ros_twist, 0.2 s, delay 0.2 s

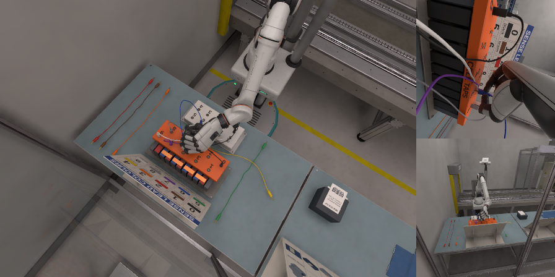R 680 -83 161, 28 -86 -42, 95 32 -1, 0, tips 24 50 154, 26 77 157, 9 64 89, -14 61 80, -31 59 72. Base. Camera 942 165 1113, -32 -14 -94, -54 84 5

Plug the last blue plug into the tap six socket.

twist: {linear: {x: 0.000, y: 0.005, z: -0.029}, angular: {x: 0.03, y: 0.01, z: 0.00}}
gripper: {position: 0.000}
thumb: {thumb_x: 0.000, thumb_y: 0.000, thumb_z: 0.000}
index: {index_x: 0.000, index_y: -0.010, index_z: -0.005}
middle: {middle_x: 0.000, middle_y: 0.000, middle_z: 0.000}
ring: {ring_x: 0.000, ring_y: 0.000, ring_z: 0.000}
little: {little_x: 0.000, little_y: 0.000, little_z: 0.000}
cmd_vel: {linear: {x: 0.000, y: 0.000}, angular: {z: 0.00}}
